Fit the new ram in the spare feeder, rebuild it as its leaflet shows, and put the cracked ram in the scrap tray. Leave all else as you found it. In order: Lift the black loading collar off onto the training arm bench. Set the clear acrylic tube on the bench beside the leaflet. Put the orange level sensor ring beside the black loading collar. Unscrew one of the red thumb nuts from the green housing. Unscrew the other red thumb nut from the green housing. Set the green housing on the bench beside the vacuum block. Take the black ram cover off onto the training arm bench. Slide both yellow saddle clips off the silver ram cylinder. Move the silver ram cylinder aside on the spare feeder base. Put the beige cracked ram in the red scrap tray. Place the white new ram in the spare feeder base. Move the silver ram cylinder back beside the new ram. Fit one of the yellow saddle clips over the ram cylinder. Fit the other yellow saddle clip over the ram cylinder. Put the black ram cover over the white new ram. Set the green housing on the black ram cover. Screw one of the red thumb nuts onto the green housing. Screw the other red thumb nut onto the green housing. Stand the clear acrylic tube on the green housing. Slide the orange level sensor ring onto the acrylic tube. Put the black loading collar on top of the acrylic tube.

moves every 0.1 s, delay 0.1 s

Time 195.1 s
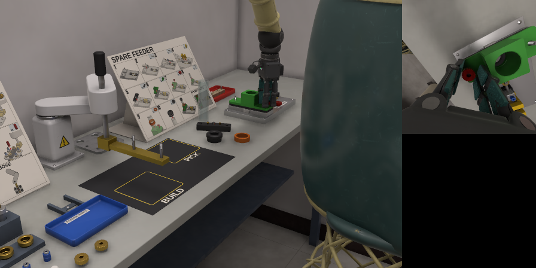C522 R559628646499600500468500595031e533470585

R500499499500445500500
R500500500500445500500e534486519
R500500500500445500500
R500500500500445500500
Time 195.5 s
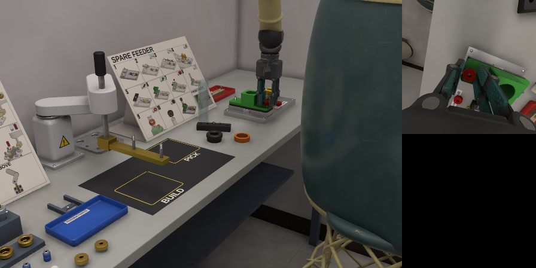C522 R559628646500600500408500540031e549463594

R499499499500445500500
R500499500500445500500
R500499500500445500500
R500500499500445500500
